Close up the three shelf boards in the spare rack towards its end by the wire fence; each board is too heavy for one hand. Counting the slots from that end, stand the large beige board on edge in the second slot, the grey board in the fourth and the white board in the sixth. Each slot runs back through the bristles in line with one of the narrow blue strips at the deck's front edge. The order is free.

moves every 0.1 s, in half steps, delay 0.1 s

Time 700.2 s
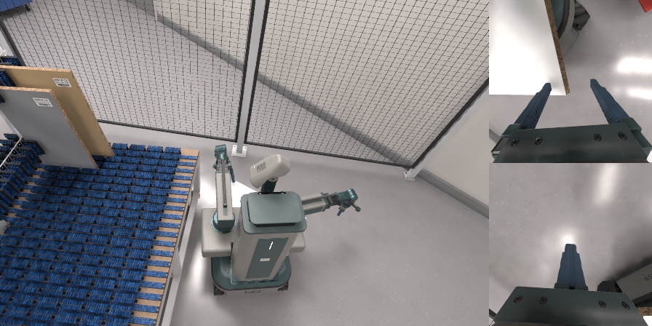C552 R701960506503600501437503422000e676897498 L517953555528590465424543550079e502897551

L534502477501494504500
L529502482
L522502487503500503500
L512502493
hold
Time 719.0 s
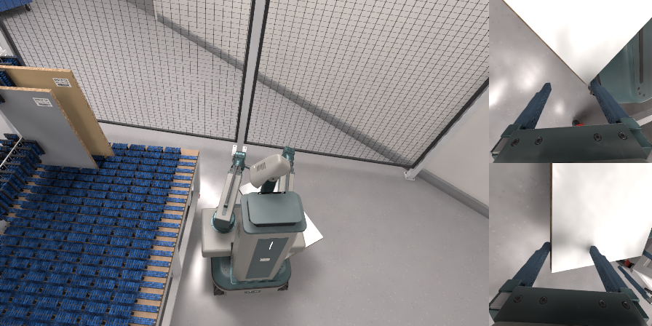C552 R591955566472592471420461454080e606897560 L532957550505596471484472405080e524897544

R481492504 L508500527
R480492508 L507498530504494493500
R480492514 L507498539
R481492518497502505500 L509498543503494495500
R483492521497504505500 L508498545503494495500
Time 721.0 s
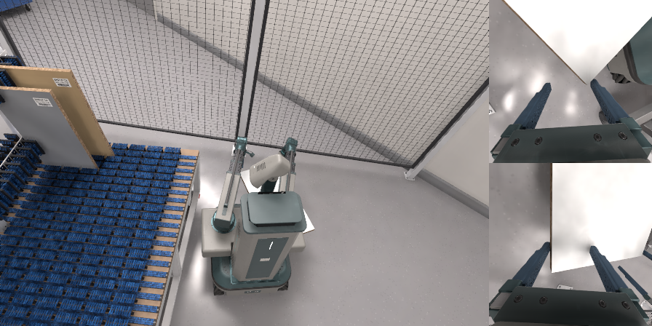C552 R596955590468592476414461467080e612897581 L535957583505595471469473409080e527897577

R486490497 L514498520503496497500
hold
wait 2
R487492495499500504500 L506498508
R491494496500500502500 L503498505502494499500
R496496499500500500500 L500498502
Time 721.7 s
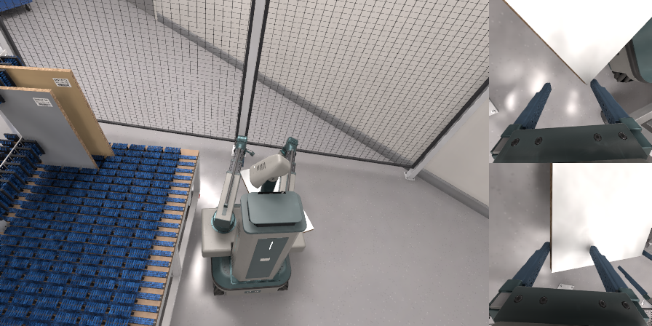C552 R596955591468592476414461467080e612897581 L535957584505596471469474409080e527897578

R500496500500500500500 L496498501502494499500
R504498501502500500500 L488498497
R506498501 L482498496502498499500
L482500500509506490500
L482500506515512481500
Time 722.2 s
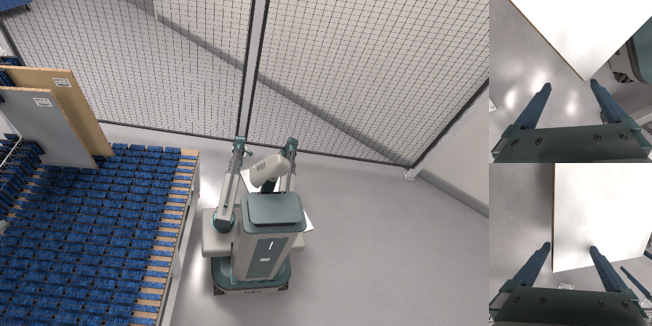C552 R597955591468592477414462467080e613897581 L532958584509596474469478408079e523897576

L483500510520514476500
L483498512522514476500
L483496512521514478500
L485494511523514481500
L495492503521520482500
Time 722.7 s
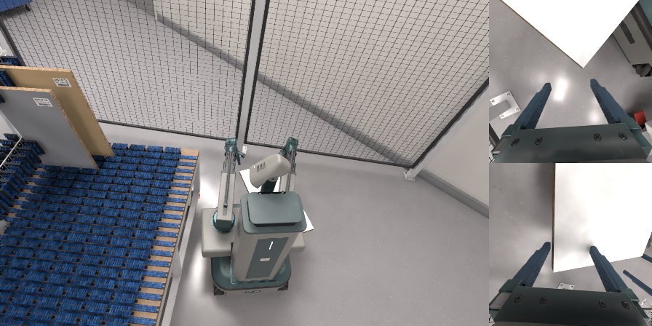C552 R597955591468592477414462467080e613897581 L528958587526596489455502411079e511897569

L503492495518528486500
L509492490517532490500
L509492490517532490500
L509492490517532490500
L509490490517530490500
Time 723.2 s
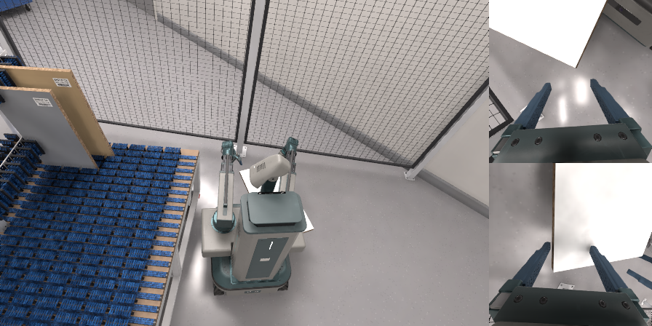C552 R597955591468592477414462467080e613897581 L530956585535594496434522428079e508897563

L509490490519530490500
L509490490518530492500
L509490490520530492500
L509490490520530492500
L509488490520530492500
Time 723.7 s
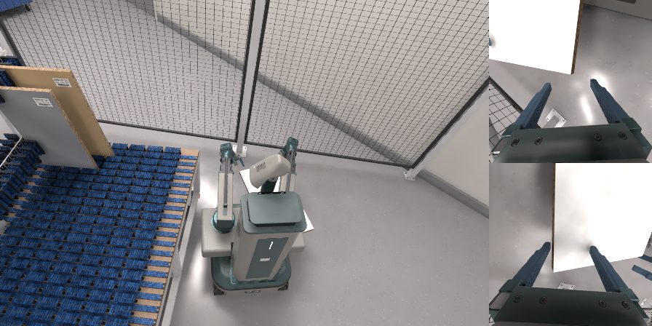C552 R597955591468592477414462467080e613897581 L532954582542591502420538454079e506897557

L511490488520528492500
L521492472513518497500
L530498458504506501500
L536500453499500504500
L534500459499498504500
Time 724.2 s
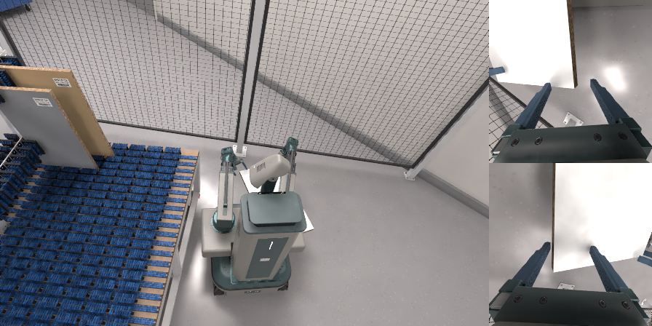C552 R597955591468592477414462467080e613897581 L538954575544590504415543468079e510897548

L530502468499498504500
L526502477499500504500
L515500487
hold
L500498498500500500500
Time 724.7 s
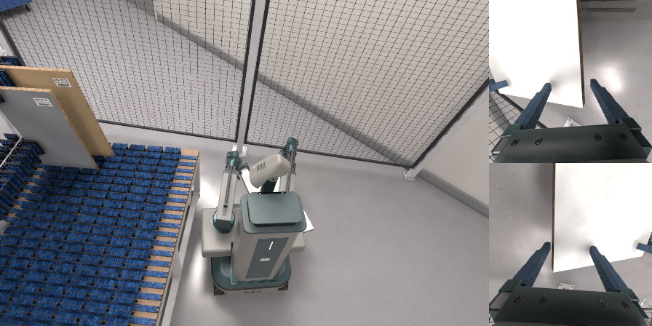C552 R597955591468592477414462467080e613897581 L543954570542591504414540468079e515897543

hold
R500498498 L500498502
R505498489 L504498509500498502500
R509498479 L510500517
R505498479 L512500519501500502500
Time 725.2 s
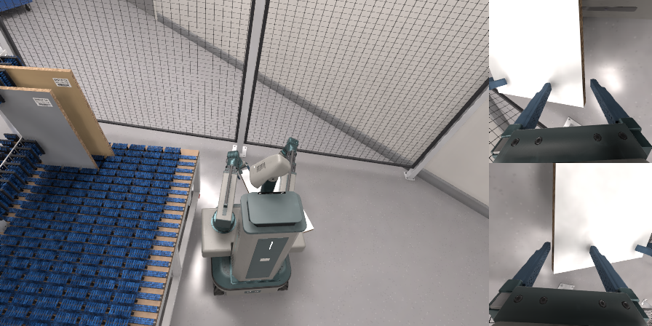C552 R598955589468592477414462467080e614897579 L544955571540591504414539467079e516897544

R499496487 L509500514501500502500
R494496492 L508498508500500500500
R491494496498500501500 L509494504500500498500
R489492495497500503500 L511492505501500494500
R483490494497498505500 L515490508502500492500
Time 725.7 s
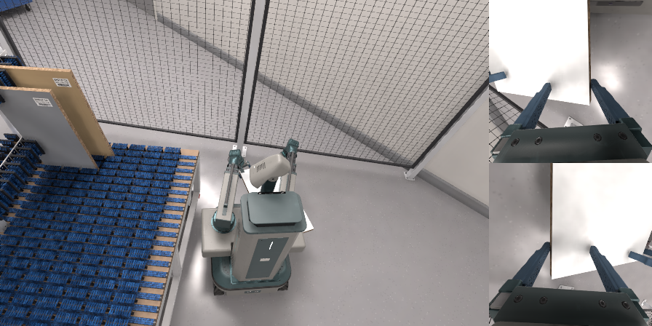C552 R598955587468592476414461467080e613897578 L546955573540592504414539467080e517897546

R479490495 L513490507
R472492498 L506492508
R467492499499498506500 L500492508503498495500
R463490500499496506500 L496492509503496495500
R457490500 L491492510
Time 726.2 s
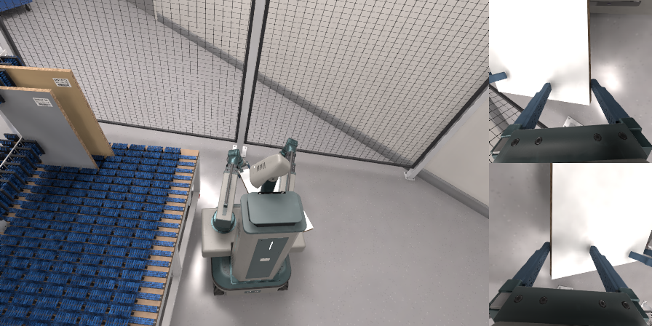C552 R595955588469592475414461466080e611897579 L543955573540592504414539466080e515897546

R452490503499496506500 L487492511503496495500
R448490504499496506500 L481492512503496495500
R445490506499496506500 L478490513
R457490500 L489490512503498495500
R472490496
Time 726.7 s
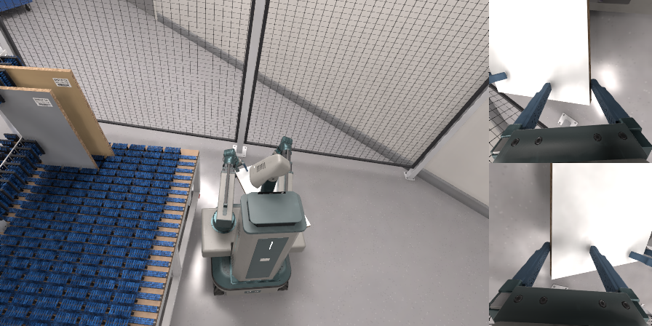C552 R587955591470592475415462463080e604897582 L536955574540592505415539463080e510897547

L512492509
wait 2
R477492493 L510492510504500493500
R472492496 L504492511
R468490497496498507500 L499492512
R463490500 L495492513503498495500
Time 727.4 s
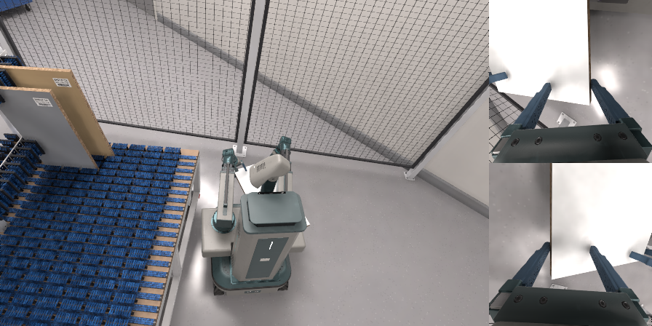C552 R586955592470592475415462463080e602897583 L535955575540591505416539463080e508897547

R459490501 L490492516
R454490504499498506500 L483492519
R447490506 L479492522505498495500
R442490509 L474492523
R442490511 L473492527
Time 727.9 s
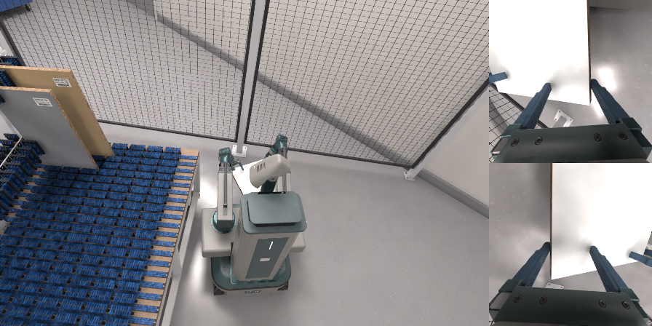C552 R578955595470592474416462461080e595897587 L528955577540592506416539461080e503897549

R443490514 L474492531503500495500
R447490516 L475492535
R449490517 L477492538
R451490517 L479492538503502495500
R453490518 L481492537
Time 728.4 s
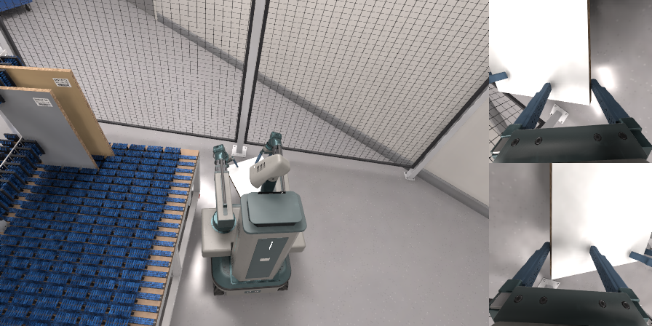C552 R569955601470592474416462461080e588897593 L518955583540591506417539461080e495897556

R455490518498502508500 L483492537503502495500
R457490519498504508500 L485492538505504495500
R457490519 L485492540
R459490517497504505500 L487492540503504497500
R463490518497504505500 L491492541503504497500
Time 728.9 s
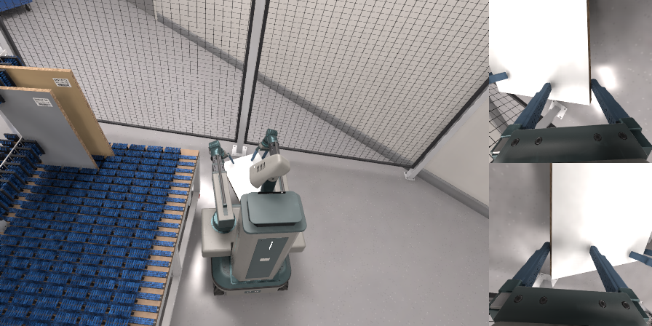C552 R562955608470592475416462463080e583897599 L511955591540591505416539463080e489897564

R469490519499506506500 L494492542503504495500
R473490518498506508500 L498492543503506495500
R478490517498506508500 L502492544503508495500
R479490518497506505500 L507492543503508497500
R484492515497506505500 L509492539503506497500
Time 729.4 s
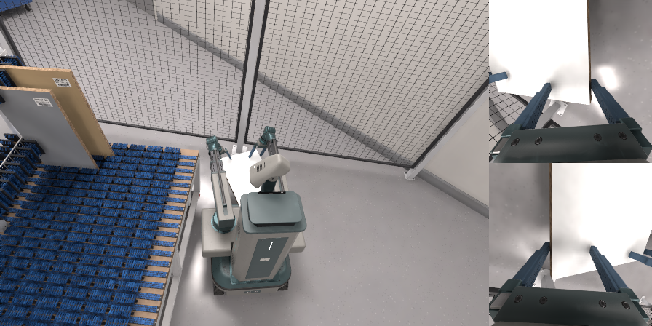C552 R559955614468592476414461467080e581897605 L507955600541591503414540467080e486897575

R485492511499506506500 L511492531503506497500
R487490505 L513492525505506495500
hold
R485490494497502503500
hold
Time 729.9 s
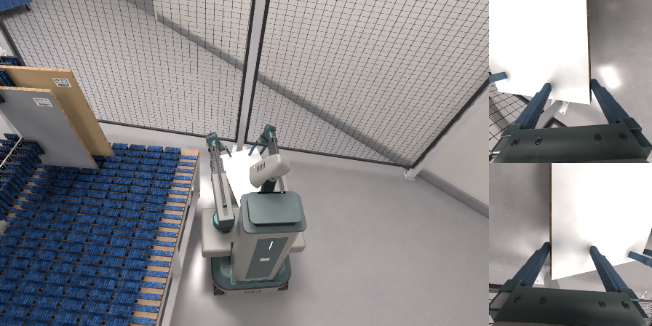C552 R559955617467591477413461469080e582897607 L507955605541591502413539469080e486897579

hold
R481490495 L510492509
R478490497 L509492512
R473490500 L505492515
R472490504 L502492517
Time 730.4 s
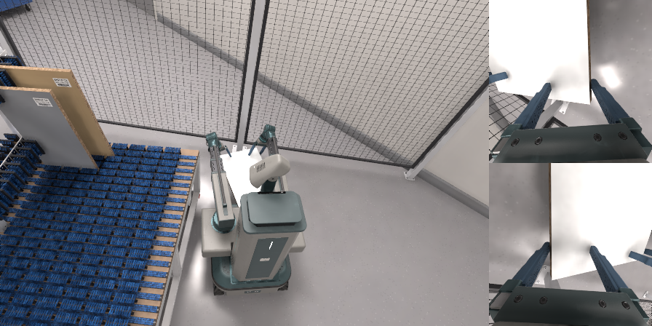C552 R558955618467592477413461470080e581897608 L507955606541591502413540469080e485897580

R468490507499500506500 L499492520
R467490509 L499492522
R465490510 L497492524
R464490512 L497492524
R464490512 L495492523
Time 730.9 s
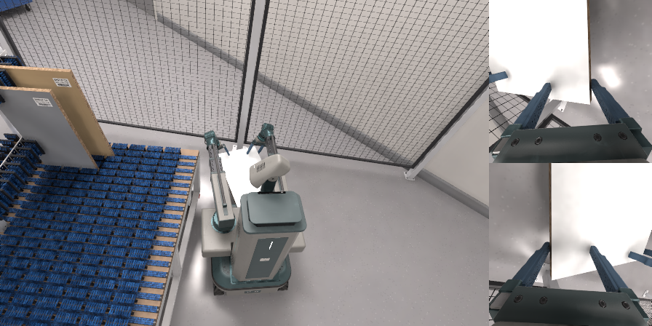C552 R554955622467592477413461470080e578897612 L503955610541591502413540470080e482897584

R464490512 L495492523
R464490514 L495492523
R464490512 L497492524
R469490509 L499492520
R472490506 L502492517
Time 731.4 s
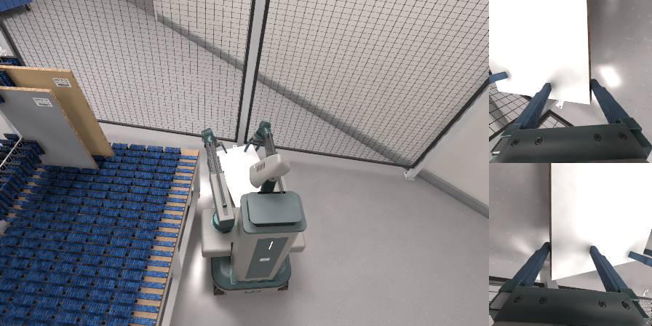C552 R550955626467591476413461470080e574897617 L498955614541591502414540469080e478897589

hold
hold
hold
R487490495 L517492508
R493490496499502504500 L522492511503504497500
R500490498499504504500 L529492515503506497500
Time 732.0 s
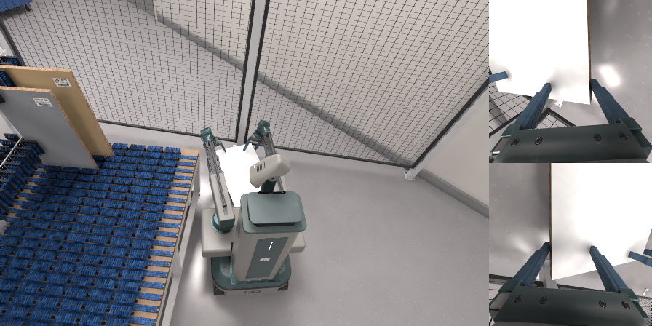C552 R549955627467591477413461470080e574897617 L498955616541591502413540470080e477897590

R505492497499506504500 L535492516501506496500
R511492498499508504500 L541492520501508496500
R517492498499508504500 L546492521501510496500
R526492496497510503500 L553492520501510496500
R530492495497510503500 L559492522501510496500
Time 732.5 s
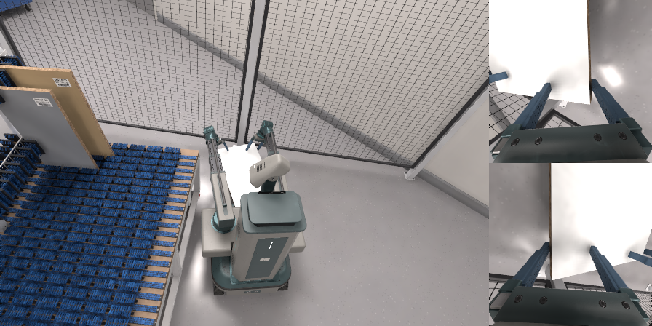C552 R556955629465591479412461475080e581897617 L504955620541591500412540475080e483897596

R532492495499510504500 L561492522501512496500
R531492499499512504500 L560494524503512497500
R531492497499512504500 L561492522503512497500
R531492497499512504500 L563492521501512496500
R531490497499510504500 L561492520501512496500
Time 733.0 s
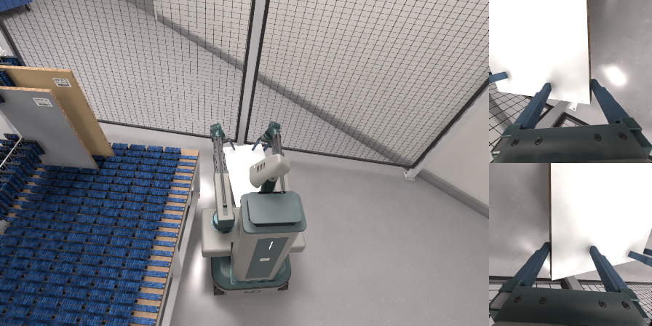C552 R568955629463591482410461484080e593897614 L515955624541591496410540483080e493897603

R531490497499510504500 L563492521501512496500
R530490497499510504500 L563492519503512497500
R530492495499510504500 L563492519503512497500
R530492495499510504500 L564492517501512496500
R532492495499510504500 L564492515501512496500
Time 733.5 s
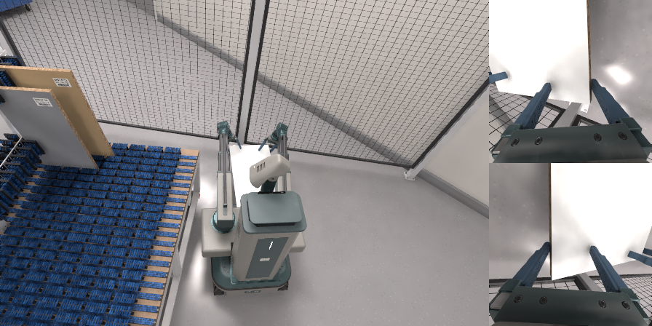C552 R580955628462591486409460492080e604897612 L527955629541591492409540492080e503897610

R532492495499510504500 L564492515501512496500
R530492493501510504500 L565492513501512496500
R528492494501510504500 L561492510501512496500
R522492493499510504500 L555492509503510497500
R515492495500508502500 L550492507503508497500
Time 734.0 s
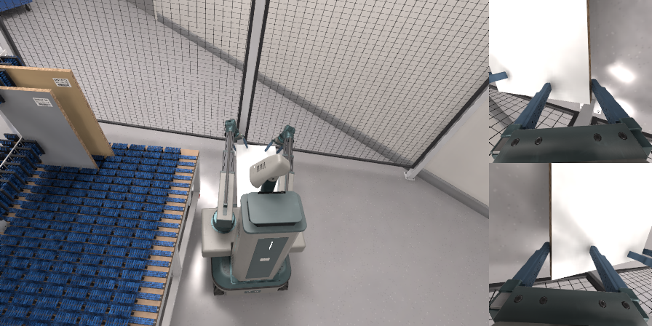C552 R591955626460591489408460500080e614897608 L539955632540591488408540500080e513897615

R507492497 L540492505501506496500
R496492499501502504500 L530492503
hold
hold
hold
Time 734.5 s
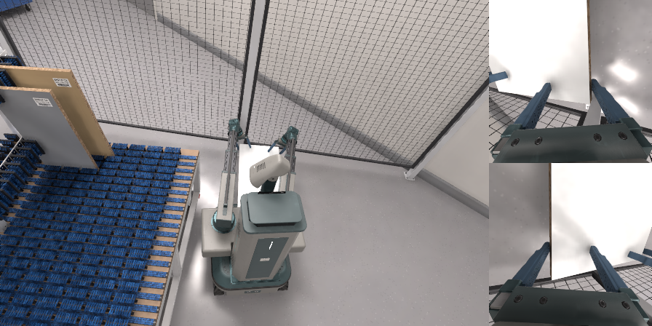C552 R595955626460591490408460503080e616897607 L543955633539591487408540502080e516897616

R484490500503498505500 L516490500501500494500
R484488498504496507500 L516488500502498492500
R484486498504498511500 L516486500502498490500
R484484500503500513500 L517484498503500488500
R482482500503500513500 L517482498503500486500
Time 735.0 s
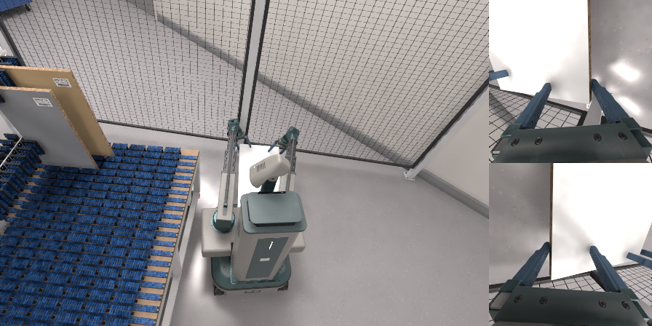C552 R595954626457590492410457501080e618897606 L543954633543590489410543502080e515897615

R482480498503500515500 L517480496504500484500
R482478498505500515500 L519478496504500482500
R480478497504500517500 L519476496504500482500
R480476497504500517500 L520476494504500482500
R478476497504500517500 L522474495505500481500
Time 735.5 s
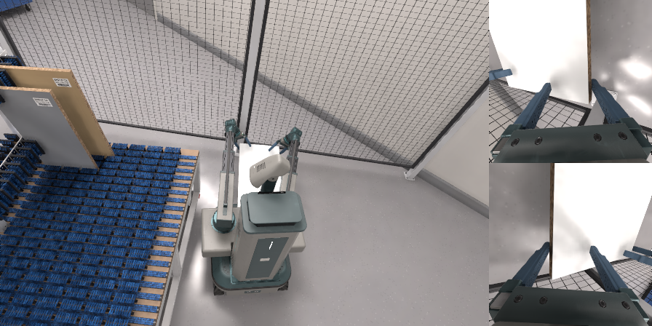C552 R596952626449586495414449499080e622897604 L543951633551585492414552503080e510897613

R478474497506500518500 L522472493505500481500
R478474497506500518500 L520472492506500481500
R480474497507500516500 L518474492506500483500
R482474498507500516500 L516474491506500485500
R484476498505500513500 L516478491505500487500
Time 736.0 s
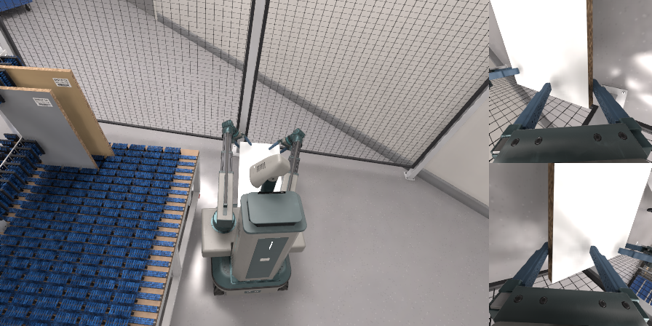C552 R594948625440580499420440497080e626897601 L544947632562579496421562506080e506897610

R484480496504500511500 L514480493505500489500
hold
hold
hold
R488488497501500504500 L512488494501502496500
R488484497503500507500 L512484494502500492500
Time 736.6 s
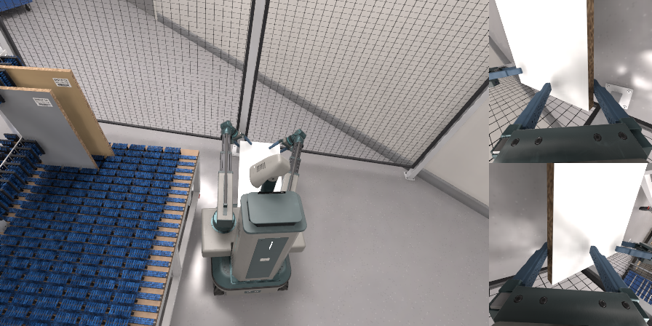C552 R594947625437578501422437496080e627897600 L545946632565576498424564507080e504897608

R486482497504500509500 L514480493502500490500
R486478497504500511500 L514478493505500489500
R486474497505500513500 L514474491507500487500
R484470496509502516500 L515470489508500483500
R482468496510502517500 L517466488508500481500
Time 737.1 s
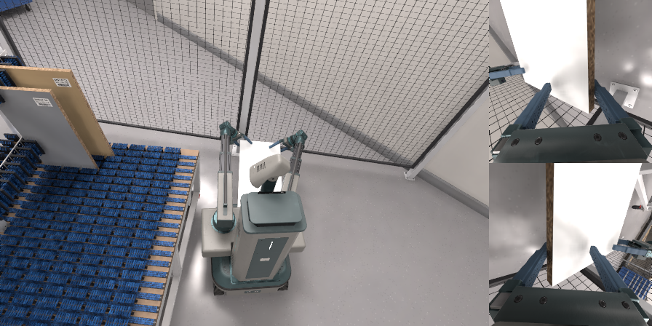C552 R593943625431572504428431493080e630897598 L546942631570571501429570509080e502897605

R481466495509500516500 L520466486508500481500
R481466495509500516500 L517466488510498484500
R481464495510500517500 L517466488510498484500
R481464495510500517500 L517464488510500484500
R482462496509500516500 L517464488510500484500
